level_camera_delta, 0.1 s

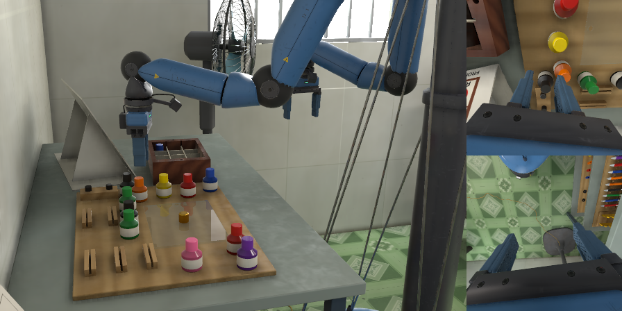R 225 376 1709, 0 100 0, -92 0 -38, 94. L -223 392 1257, 0 100 1, 3 1 -100, 37. Base. Camera 496, 0 29 96, 100 -1 0

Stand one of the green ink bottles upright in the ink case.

R500500500 L496501449499488500500 B500500500
